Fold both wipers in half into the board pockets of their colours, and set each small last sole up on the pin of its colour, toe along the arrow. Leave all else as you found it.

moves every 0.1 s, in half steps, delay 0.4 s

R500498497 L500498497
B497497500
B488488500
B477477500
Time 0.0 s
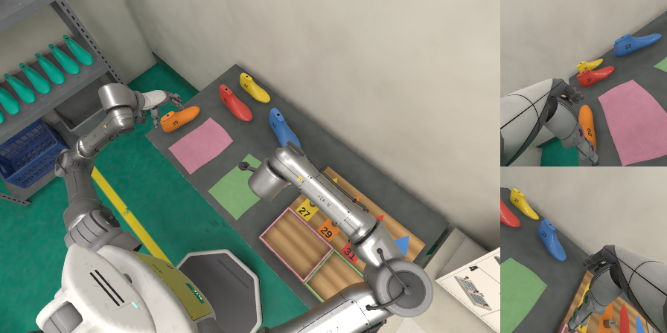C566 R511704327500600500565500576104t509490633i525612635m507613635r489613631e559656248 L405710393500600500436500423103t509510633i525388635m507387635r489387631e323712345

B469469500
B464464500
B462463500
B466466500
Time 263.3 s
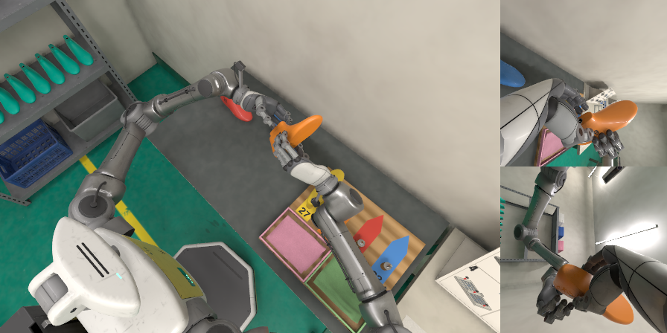C566 R510672341471505596425437481041t514521634i525577636m507579635r489580631e562688214 L505673356537483409421443479040t514477634i525421635m506420635r489421631e383699382

Rt501521496 L483504536t500503500i500497500m500498500r500497500
Rt501521496 L480506541
Rt501521496 L480508541t500502500i500498500m500498500r500498500
Rt501521495 L483506538
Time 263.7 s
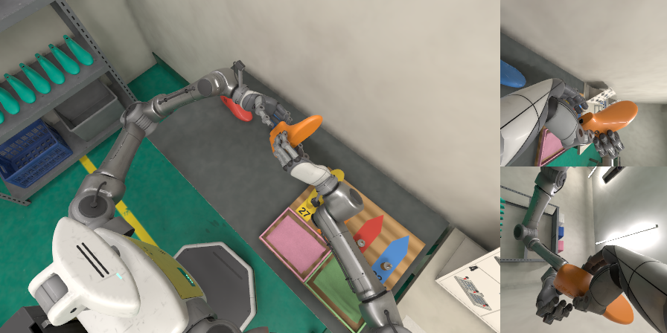C566 R510672341471505596425437481040t514521634i525577636m507579635r489580631e562688214 L505673357537483409421443479044t514479634i525419635m506418635r489419631e383699382

Rt501521495 L490502522
Rt501521495m500494499
Rt501521496
Rt501521496
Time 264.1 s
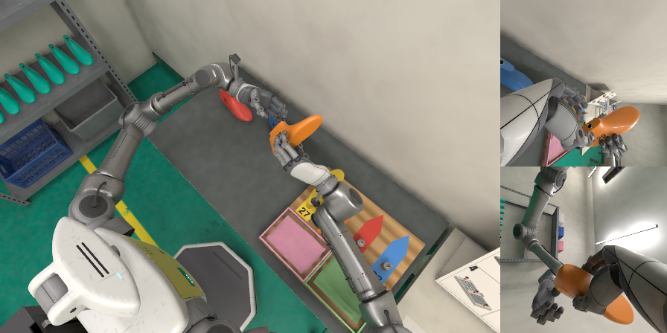C566 R510672341471505596425437481041t514521634i525577636m507579635r489580631e562688214 L501675366537483409421443478049t513482634i525416635m506416635r489416631e381700382

Rt501521496
Rt501521495
R500496494497500500500t501521495 L494500505504500502500
R507496489492502499500t501521495 L486500515510502502500
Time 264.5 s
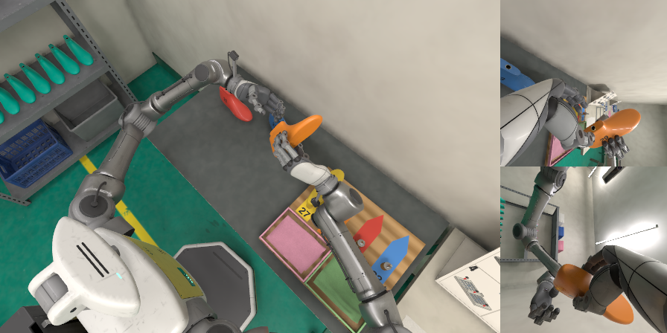C566 R510672341471505596425437481040t514521634i525577636m507579635r489580631e562688214 L500676369537483409421443479050t513483634i525416635m506415635r489415631e381700382

R514498483485504497500t501521495 L478500527518502503500
R520498477479506497500t501521496 L472502537525502505500
R522498476476506497500t501521496 L467502544528504508500
R520498475473506496500t501521496 L467502544529504509500
R523498475473506496500t501521495 L468504543531504508500e495458507
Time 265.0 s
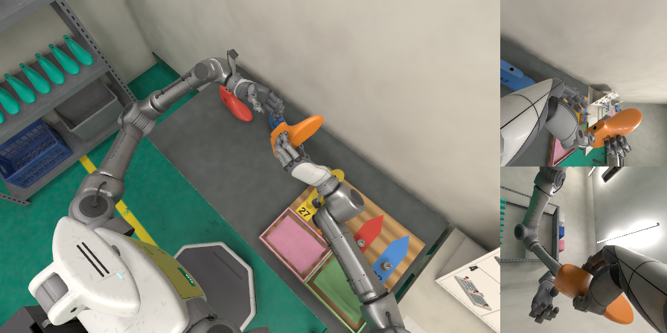C566 R511672340472508596425436483040t514521634i525577636m507578635r489580631e562687212 L499676371537486408421443477051t513483634i525416635m506415635r489415631e380699382

R523496475473504496500t501521495 L467504541532504507500m500501500
R522496473473504496500t501521495 L467504541531504508500
R523498475475506495500t501521495 L467504541529504507500
R525500476476506497500t501521496 L468502543529504507500
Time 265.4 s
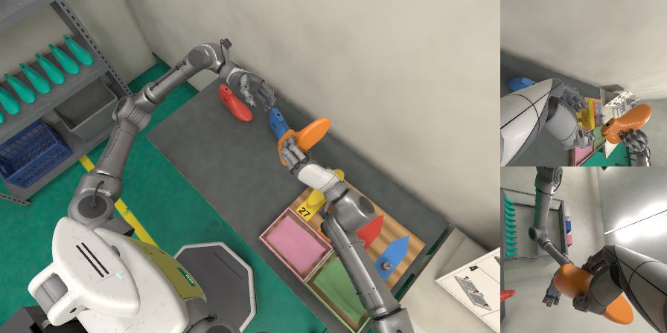C566 R517673335477528593423436500040t514521634i525577636m507578635r489580631e562671202 L492678381535510407424444466051t513483634i525416635m506415635r489415631e377690384

R523498478475506498500t501521496 L468504540531504508500
R523500475473506496500t501521495 L470506539531504508500t500499500i500501500r500501500
R523502475473506496500t501521495 L472506537531504508500
R523504475473506496500t501521495 L472510537531502508500
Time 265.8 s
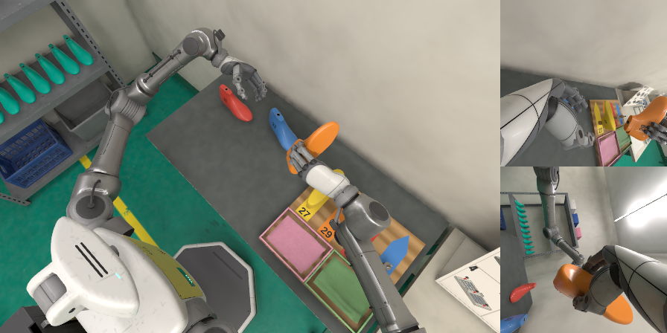C566 R523675330482546587422440516040t514521634i525577636m507578635r489580631e560658196 L484680391531532411426449456050t513483634i525416635m506416635r489415631e376683385

R525508476473506496500t501521495 L473512533529502507500
R526510475473506496500t501521495 L475514532529504507500
R526510475473506496500t501521495 L475514532531504508500
R526510475475506498500t501521495 L475514529531504508500
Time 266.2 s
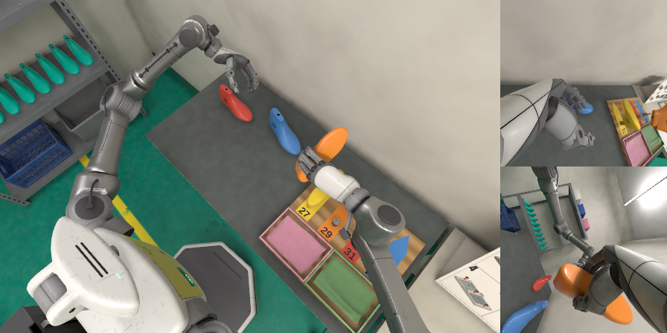C566 R529676324487563577422446531040t514521634i525577636m507578635r489580631e557647193 L478683401526554420427456447049t513482634i525416635m506416635r489416631e374678385

R525512474475506498500t501521495 L475514529529504507500
R525512474473504496500t501521495i499490497 L476514531529502507500
R526510475475506495500t501521495m499494498e490466513 L475516532529502509500
R526510475475506495500t501521496e492468515 L475516532529504509500m500501500
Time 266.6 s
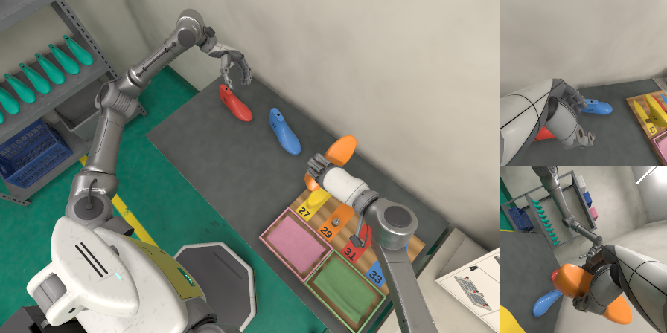C566 R535680319492577563422455545040t514521634i525577636m507579635r489580631e555640192 L472687409520572433428464440049t513482634i525416635m506416635r489416631e371676385

R523510475473506496500t501521496 L475514532529504507500
R525512476473506496500t501521496 L475516532529504507500
R526512478473506496500t501521495 L475516529529504507500
R527512477473506496500t501521495 L475516529529502507500
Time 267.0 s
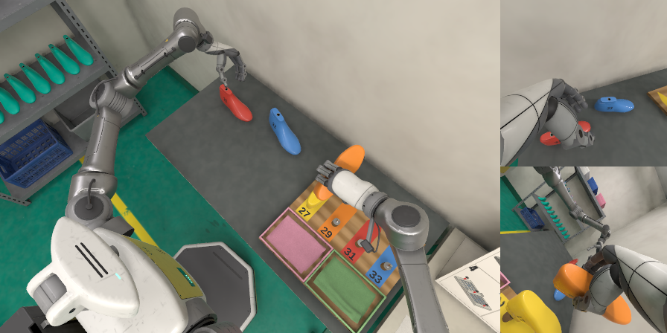C566 R541684313495587549424465554040t514521634i525577635m507579635r489580631e553635192 L468691416515584448429473435049t513482634i525416635m506416635r489416631e369675385

R526510475473506496500t501521495e501492523 L473516531531502508500
R523514478476504497500t501521495e504498523 L478520527528504508500t500498500i500501500r500501500
R518524482479504497500t501521495e505502525 L484526524524504506500t500493500i500504500m500502500
R514534485482504497500t500521495e506506526 L490532519522502505500t500499500i500501500m500501500
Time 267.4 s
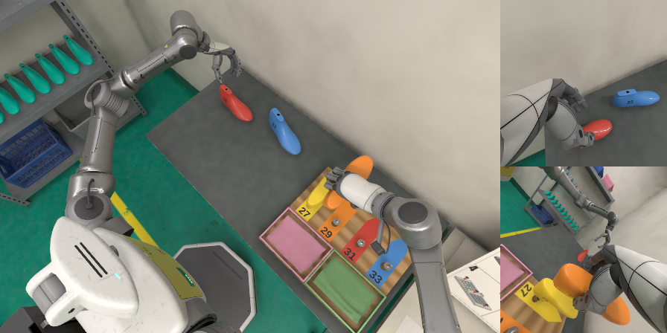C566 R547688307499595531426479564040t514521634i525577635m506578635r489580631e552630195 L462695424508594468428483433049t513482634i525416635m506417635r489416631e365675385

R512542490485504497500t500520495e509512526 L495540515520502504500t500495500i500503500m500502500r500501500
R509544492487502498500t500520495e511514522 L498540510514502504500t500502500i500499500m501500500
R506542492490502498500t500521495 L498538504510502502500
R503538495t500521495 L497534503506500500500i500499500m500499500
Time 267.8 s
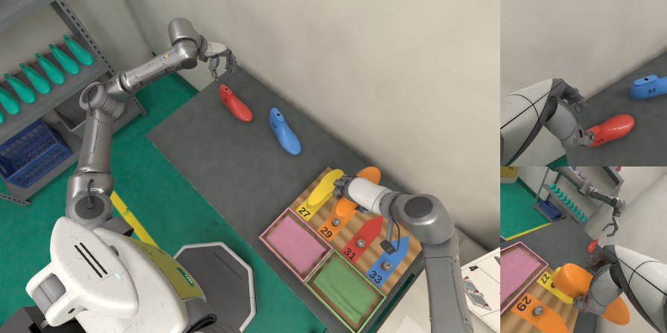C566 R553692302502599513428492569040t514521634i525577635m506579635r489580631e552629198 L457700431502599488427493432045t514480634i525418635m506418635r489417631e361676384

R500536497t500521495 L497528500
R497534497t500521495 L497524497
R497532497t500520495 L499524498
R499528498t500520495 L499522498
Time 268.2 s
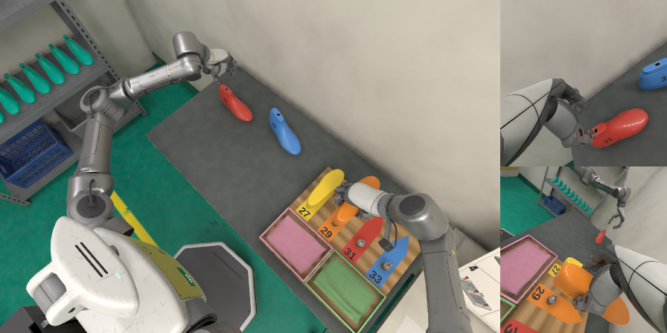C566 R556704300503600502430501571040t514521634i525577635m506579635r489580631e554633202 L457710435499600500426499433044t514479634i525418635m507419635r489418631e359681383

R497520500t500520495 L497516500
R497510500t500521496 L497506500
Rt500520496i500490498
Rt500520496 L497498497
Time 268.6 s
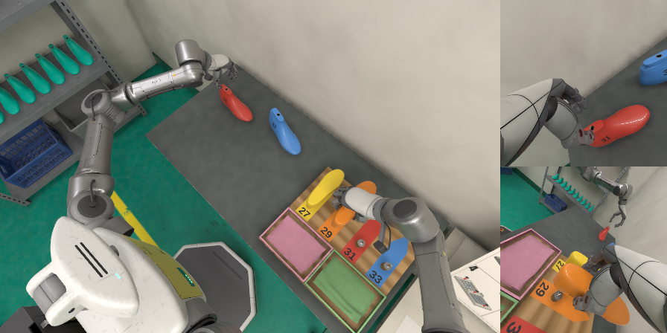C566 R556712299503600502430501571040t514521634i525577635m506579635r489580631e555636203 L457716435499600500426499432045t514480634i525418635m506418635r489418631e358684383

Rt500521495
Rt500521495 L499498498
Rt500521495
Rt500521495
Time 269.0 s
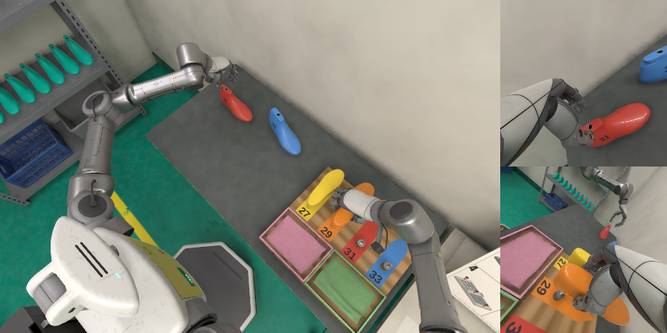C566 R556715300503600502430501571040t514521634i525576635m506579635r489580631e556637204 L457718435499600500426500432045t514480634i525418635m506418635r489418631e358685383

R499494498t500521495 L500498497
Rt500521495
Rt500521495
Rt500521495
Rt500521495
Rt500521495
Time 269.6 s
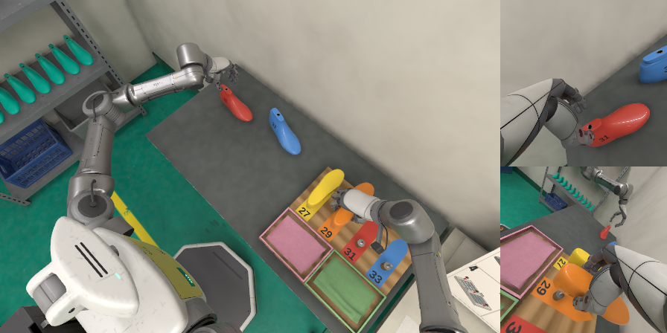C566 R556714300504600502430501571040t514521634i526576635m506579635r489580631e556637204 L457718435499600500426500432045t514480634i525418635m506418635r489418631e358685383

R497500497503500497500t500521495
R497502497506500495500t499521495
R499502496508500494500t499521495
R499504496506500495500t499521495
R497506497t499521495
R497506500502500499500t499521495
R499504498t499520495
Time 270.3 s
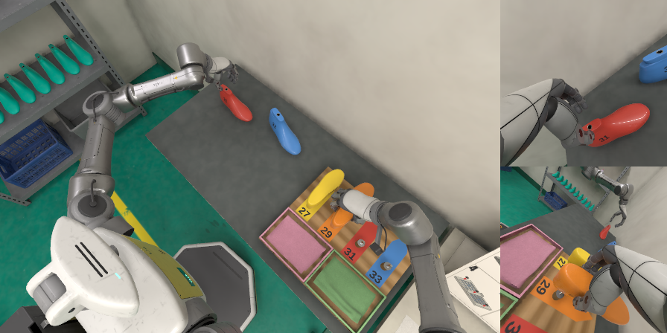C566 R556715300506600505430500571040t514521634i526576635m506579635r489580631e556637201 L457718435499600500426499432045t514480634i525418635m506418635r489418631e358685383

Rt499520495m500494498
R497500497t499521495
R499500498t499521496
R499502498t499520496
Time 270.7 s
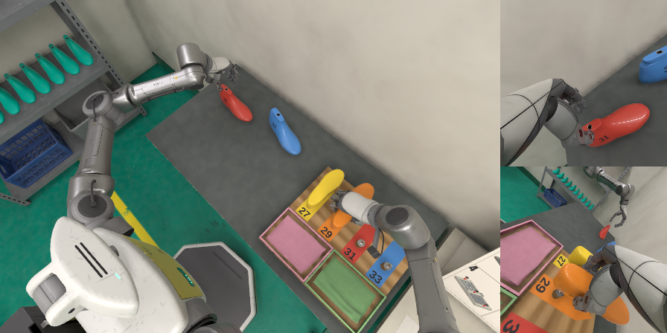C566 R556717300508599507430500571040t514521634i526576635m506579635r489580631e556638201 L457718435499600500426499432045t514480634i525418635m506418635r489418631e358685383

Rt499520496
Rt499521495
Rt499521496
Rt499521496
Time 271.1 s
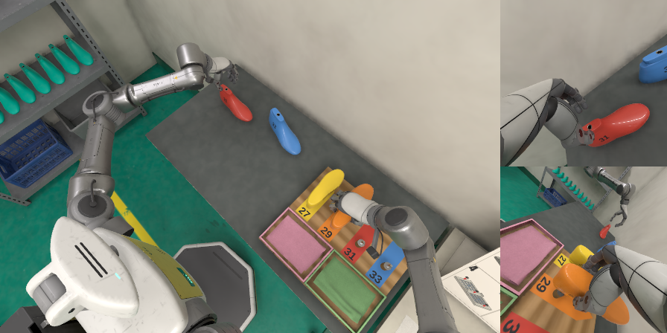C566 R556718299508599507430500571040t514521634i526576635m506579635r489580631e556638201 L457718435499600500426500432045t514480634i525418635m506418635r489418631e358685383

Rt499521496
R497498500t499521495
R497500500t499521495
R499504498t499521495
R497504497t499521495
R497504497t499521495
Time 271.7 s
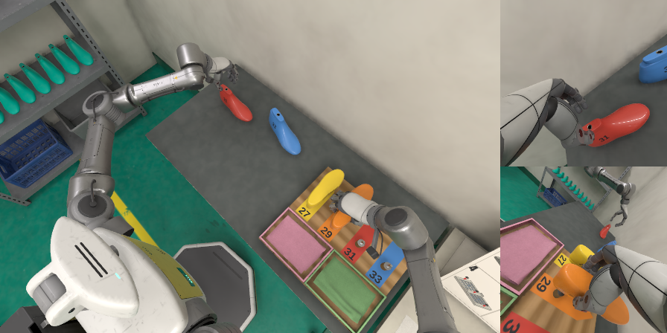C566 R556718299508599507430500571040t514521634i526576635m506579635r489580631e556638201 L457718435499600500426500432045t514480634i525418635m506418635r489418631e358685383

R499504498t499521495
R499504498t499521495
R499504498t499521495
R499504498t499521495
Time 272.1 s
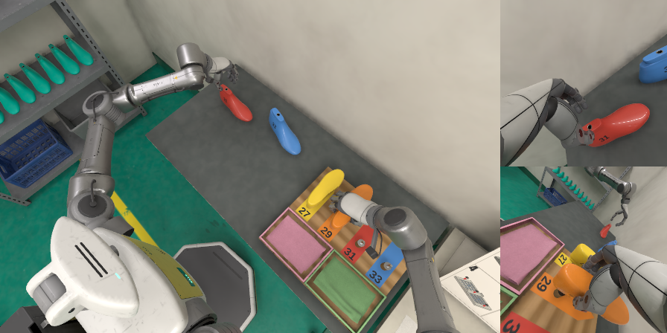C566 R556720299508599507430500571040t514521634i526576635m506579635r489580631e556639201 L457718435499600500426499432045t514480634i525418635m506418635r489418631e358685383

R497504500t499521495
R496502498t499521495
R497500497t499521495
R499502498t499521495
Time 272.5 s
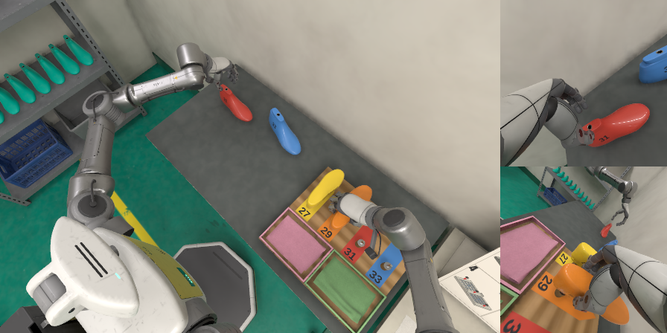C566 R556721299508599507430500571040t514521634i526576635m506579635r489580631e557640202 L457718435499600500426500432045t514480634i525418635m506418635r489418631e358685383

R499502498t499520495i498490498
R499504498t499520495
Rt499520496
Rt499520496
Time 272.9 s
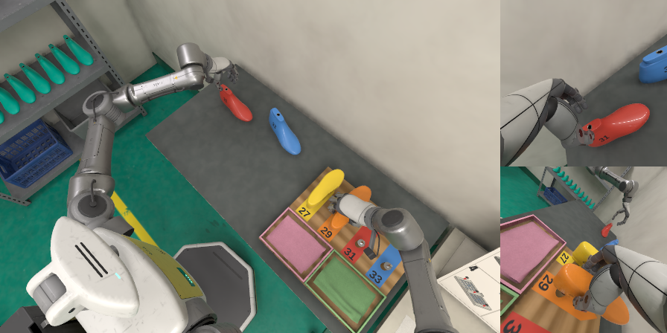C566 R556723299508599507430500571040t514521634i526577635m506579635r489580631e557640202 L457718435499600500426500432045t514480634i525418635m506418635r489418631e358685383

Rt499520496
Rt499520496
Rt499520496 L499500498
R497500497t499520496 L499506498e503498500
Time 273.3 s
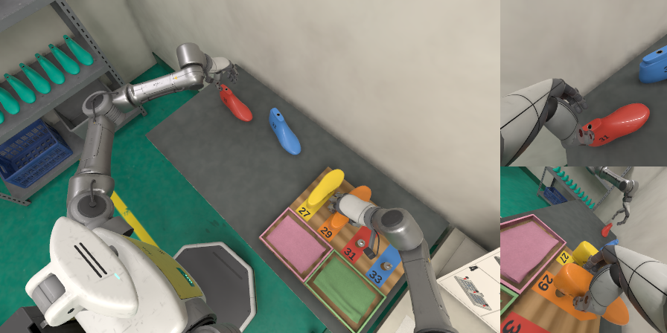C566 R556723300508599507430500571040t514521634i525577635m506578635r489580631e557640202 L457718435499600500426500432045t514480634i525418635m506418635r489418631e358685383

R497496497t499520496 L500512497
Rt499520496 L499512498
Rt499520496 L499510498
Rt499520496 L499510498502500499500
Rt499520496i500491499 L499510498
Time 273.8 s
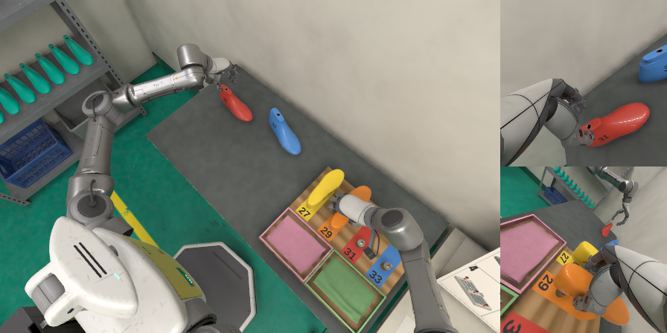C566 R556723299508599507430500571040t514521634i525577635m506578635r489580631e557640202 L457719435499600500426500432045t514480634i525418635m506418635r489418631e358685383

Rt498518497m501495499 L499510498
Rt499513498i500494499m500496499r500498500 L499510498
Rt500504499i499498499m500499499r500499500 L499510496
Rt500501500i499500500m499499500r500499500 L499510496
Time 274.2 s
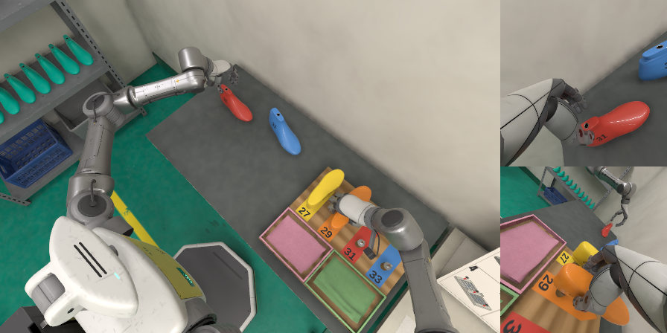C566 R556723299508599507430500571040t514521634i525577635m506578635r489580631e557640202 L457722435500600500426500432045t514480634i525418635m506418635r489418631e358686383

Rt500501500m499500500r500500499 L499510498
R499496498t500501500i500501500r500501500 L497510500r500501500
R499494498t500501500m500501500 L499510498t500495500i500502500m500501500
R499490498t500499500i500501500m501502500r500502500 L500508497t500499500
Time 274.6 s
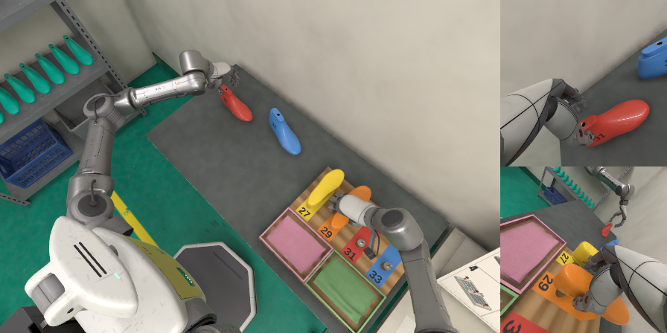C566 R556723299508599507430500571042t514520634i525577635m506579635r489580631e557640202 L457725435500600500426500433045t514480634i525418635m506418635r489418631e357688382

R499488498t499496500i500505500m501506500r500505500 L499508498t500497500r500501500
R499486498t500498500i500504500m500502500r500502500 L497508497t500502500m500501500
R499476498t499497500i500506500m500504500r500504500 L499506498
R499464498t500499500i500502500m500501500r500501500 L499504498t500501500
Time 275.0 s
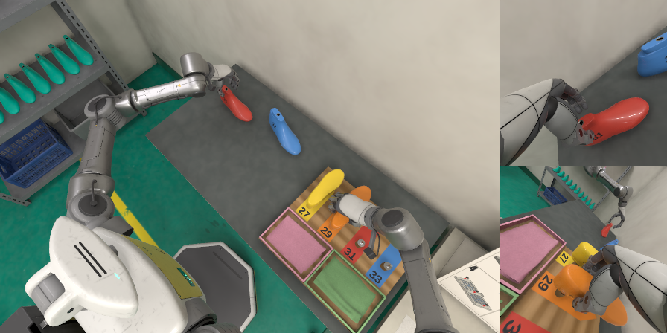C566 R556722299508599507430500571044t513519634i525579635m506580635r489582631e557640202 L457727435500600500426500433042t514478634i525419635m506419635r489418631e357689382

R499460498t499496500i500505500m500504500r500504500
R497460497t500499500i500502500m500501500r500501500 L499500498
R497462497t499496500i500504500m500504500r500504500 L499502498
R499464498t499495500i500506500m500506500r500506500
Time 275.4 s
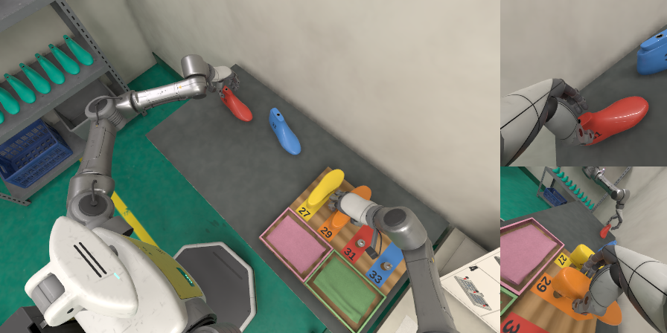C566 R556717299508599507430500571053t513516634i525585635m506585636r488586631e556638201 L457729435500600500426500433042t514479634i525420635m506420635r489419631e357690382

R499478498r500505500 L499500498
hold
hold
hold
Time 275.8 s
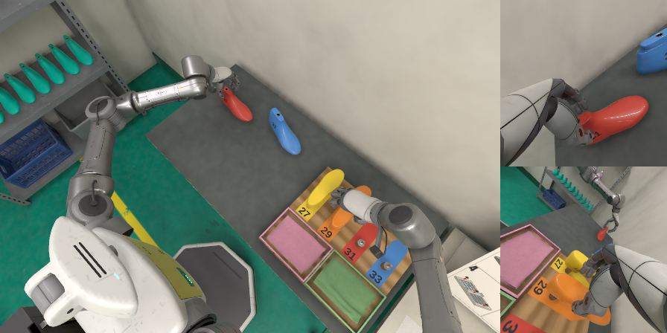C566 R556710299508599508430500571060t512513634i525588635m506588636r488589631e555636199 L457730435500600500426500433042t514478634i525420635m506420635r489419631e357690382

hold
hold
R499500498
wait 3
Lt501497500i500503500m500503500r500503500
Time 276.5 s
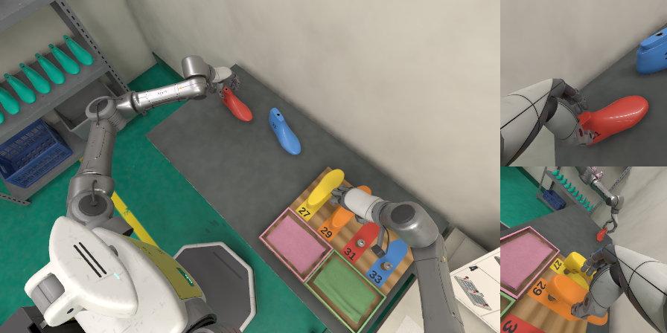C566 R556708299508599507430500571067t512509634i525593635m506593636r488593631e555635199 L457730435500600500426500433042t514478634i525420635m506420635r489419631e357691382

Lt501496500i500505500m500505500r500505500
Lt501496500
Lt501496500i500505500m500504500r500504500
Li500505500m500504500r500504500
Lt501497500i500505500m500504500r500504500
Lt501497500i500505500m500504500r500504500
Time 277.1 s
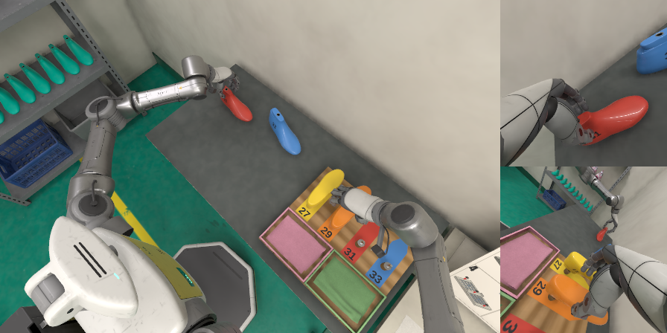C566 R556708299508599507430500571067t512509634i525593635m506593636r488593631e555635199 L457730435500600500426500433037t514476634i525423635m506422635r489422631e357691382

Lt501496500i500505500m500504500r500504500
Lt500499500i500501500m501500500r500505500
Lt501485496i499508497m500503498r500505500
Lt503471490i498516494m499507497r500504499
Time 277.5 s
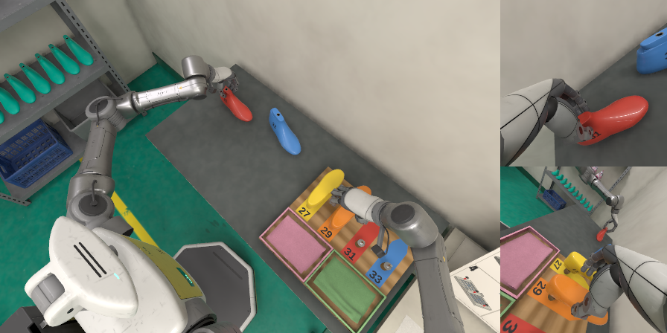C566 R556708299508599507430500571067t512509634i525593635m506593636r488593631e555635199 L457730435500600500426500433028t515472634i525429635m506428635r489427631e357691382

Lt504464485i497520492m499510496r500505498
Rr500501500 Lt504465486r500506498
R499494498t500499500i500501500m500502500r500502500 L499494498t504465485i497521492m500511496
R499488498m500501500r500501500 L499488498501500502500t504465485i498521492
